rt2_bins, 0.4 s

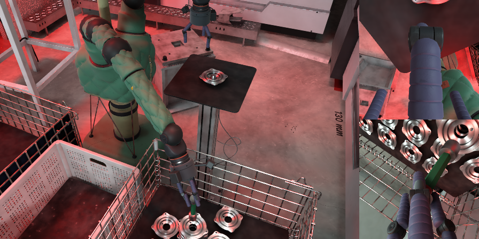R 697 -656 742, 50 -35 -79, -65 45 -61, 30. L 487 -77 1003, 0 0 -100, 0 -100 0, 102. Camera 890 -1254 1696, -28 68 -68, 92 39 0

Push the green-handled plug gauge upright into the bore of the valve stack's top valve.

0 129 128 97 128 127 128 255 128 128 128 128 128 128 0
